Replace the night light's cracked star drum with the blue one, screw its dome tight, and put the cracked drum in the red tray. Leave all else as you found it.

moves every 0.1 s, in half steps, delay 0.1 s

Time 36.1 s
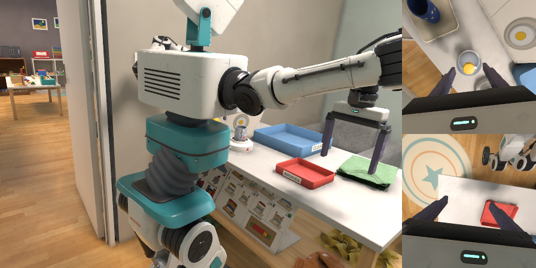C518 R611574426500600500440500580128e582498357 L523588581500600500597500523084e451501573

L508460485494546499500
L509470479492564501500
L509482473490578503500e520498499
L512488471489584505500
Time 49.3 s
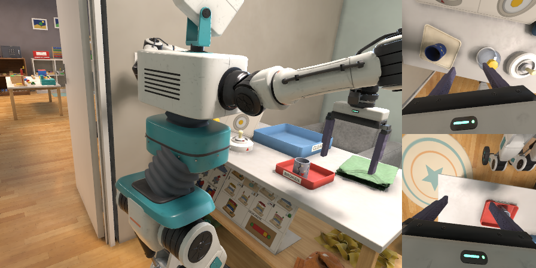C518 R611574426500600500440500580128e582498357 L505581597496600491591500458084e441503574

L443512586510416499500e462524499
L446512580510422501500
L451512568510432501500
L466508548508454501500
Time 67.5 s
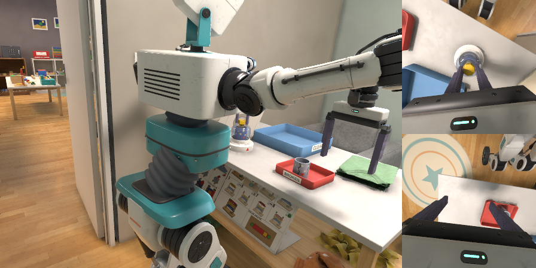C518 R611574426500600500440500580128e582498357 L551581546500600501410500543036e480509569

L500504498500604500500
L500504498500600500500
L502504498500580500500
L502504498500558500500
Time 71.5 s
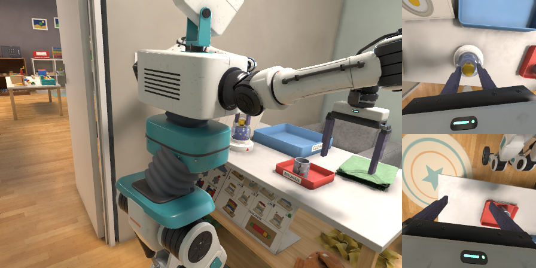C518 R611574426500600500440500580128e582498357 L552581546500600500582500443048e481500566

L500498500500398500500
L500500500500398500500
L500500500500400500500
L500500500500402500500
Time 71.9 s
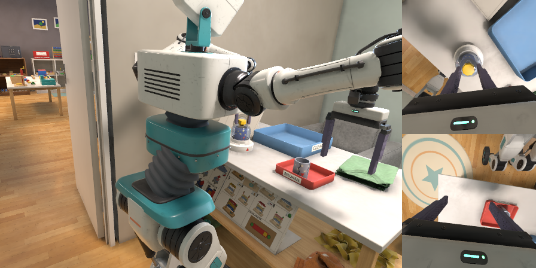C518 R611574426500600500440500580128e582498357 L552581546500600500598500518048e481496565

L500500500500416500500
L500498500500438500500e503482490
L500500500500464500500
hold
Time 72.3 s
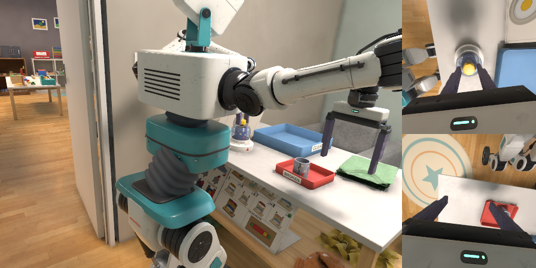C518 R611574426500600500440500580128e582498357 L552581546500600500569500573048e481492563

hold
L500500500500502500460
L500500500500500500460
L500500500500500500460
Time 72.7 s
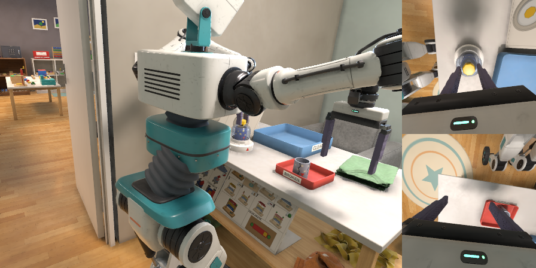C518 R611574426500600500440500580128e582498357 L552581546500600500565500576048e482492563

hold
L500500500500500500490
L500500500500500500490
L500500500500502500490
L500500500500518500500
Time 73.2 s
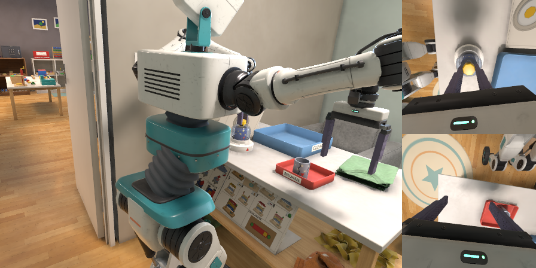C518 R611574426500600500440500580128e582498357 L552581546500600500565500576036e482492563

L500500500500540500500
L500500500500566500500
L500500500500588500500
L500502502500598500500
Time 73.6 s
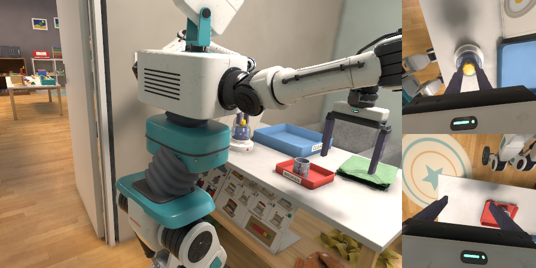C518 R611574426500600500440500580128e582498357 L552581546500600500580500560036e481494564

L500502502500602500500
L502502502500602500500
L502502502500602500500
L504502500500600500500e502510502
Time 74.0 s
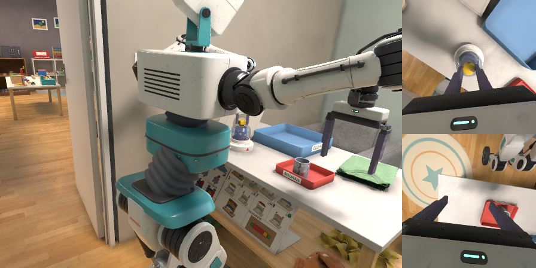C518 R611574426500600500440500580128e582498357 L551581546500600500598500478036e481498566

L504502500500600500500
L504502500500602498500
L504504500500602498500
L504504499500602498500
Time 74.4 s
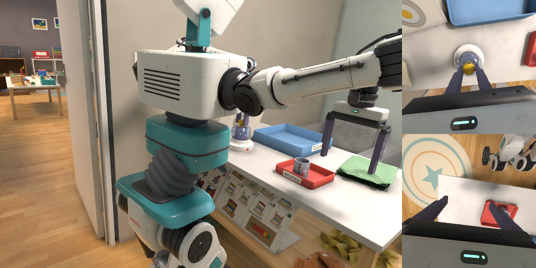C518 R611574426500600500440500580128e582498357 L551581546499600500562500422036e480501567

L502504496500602500500
L500504496500602500500
L500504496500602500500e500508502
L499504494498602500500
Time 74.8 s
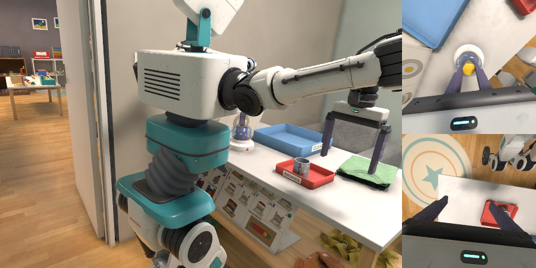C518 R611574426500600500440500580128e582498357 L552581547500600500478500402036e480505568

L499504494500602500500
L499504494500600500500
L497506494498594502500
L497506494498578502500
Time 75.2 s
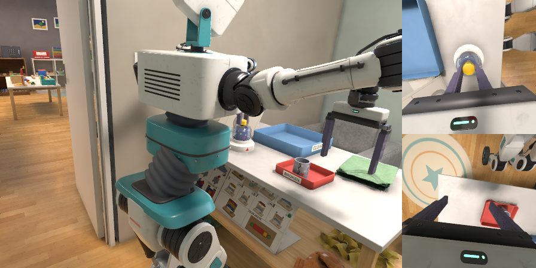C518 R611574426500600500440500580128e582498357 L552581547501600501416501446036e480507569

L497506494498562502500e502502500
L495506495500554502500
L494506499500552502500
L494506503502556502500
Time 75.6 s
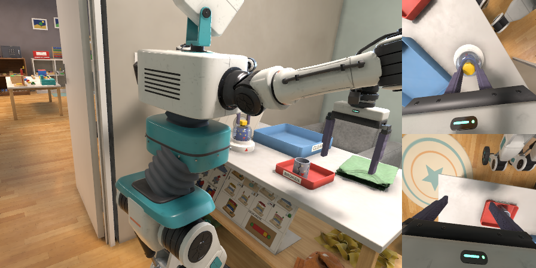C518 R611574426500600500440500580128e582498357 L553581546501600500401501490036e481508569

L496506503502564500500
L500504504500570498500
L500504502500572500500
L500504502500572500500
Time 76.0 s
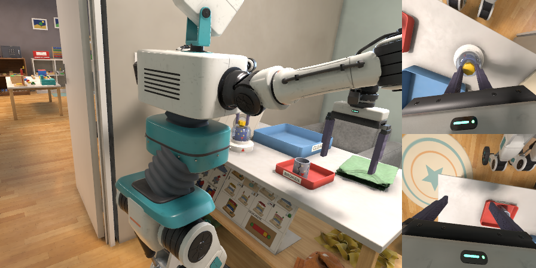C518 R611574426500600500440500580128e582498357 L552581546500600500409500542036e481510569

L500504500500572500500
L500504500500574500500
L500504498500574500500e500502500
L500504498500574500500
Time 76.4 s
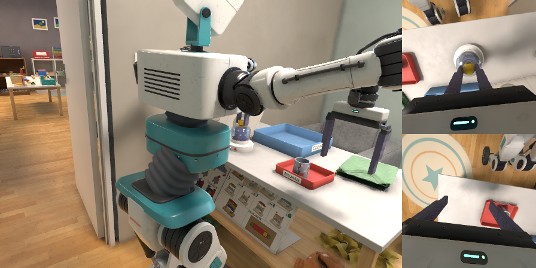C518 R611574426500600500440500580128e582498357 L552581546500600500445500583036e480512570

L500504498500574500500
L500504500500562500500
L500504500500544500500
L500504500500526500500
